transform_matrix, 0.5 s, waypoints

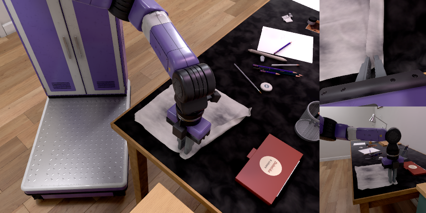R 516 482 764, 1 1 -100, 71 70 2, 12. Camera 920 382 1436, -64 4 -77, 5 100 1
matrix: -0.702 0.712 0.009 0.516 0.712 0.702 0.013 0.482 0.003 0.016 -1.000 0.764; gripper: 0.012

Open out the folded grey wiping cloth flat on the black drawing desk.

matrix: -0.702 0.712 0.013 0.519 0.712 0.702 0.011 0.485 -0.002 0.017 -1.000 0.762; gripper: 0.001
